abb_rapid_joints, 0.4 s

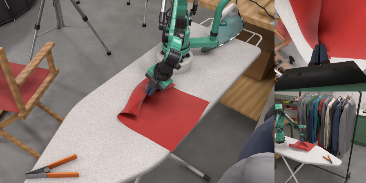R joints 15 17 136 -21 98 28, 247 -132 965, -23 -30 -93, 65 66 -37, 2. Camera 941 -236 1622, -73 6 -68, 9 100 0
MoveAbsJ [15.2,17.2,136.0,-20.6,98.0,27.6], vmax, fine, tool0;
g_MoveTo 1.8;

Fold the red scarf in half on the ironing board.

MoveAbsJ [15.9,19.4,131.2,-6.3,96.2,36.3], vmax, fine, tool0;
g_MoveTo 0.4;
